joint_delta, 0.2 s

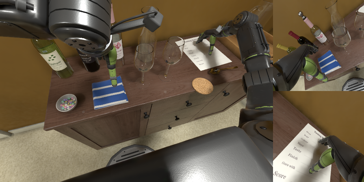R joints 51 55 -18 52 65 -69 -27, 567 -579 29, 1 0 -100, 100 6 1, 96, tips 15 -13 123, 21 104 125, 4 107 125, -13 107 121, -28 103 103. L joints 119 16 -88 122 83 -94 105, 361 -17 210, 0 0 -100, -100 0 0, 96, tips 15 12 123, 21 -106 124, 4 -106 125, -13 -107 122, -28 -104 102. Torso joints 317. Camera 90 -22 473, 53 -15 -83, -28 -96 0

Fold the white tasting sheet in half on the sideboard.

R487496504496505515488500t500500500i500502500m500499501r500500500l500502499
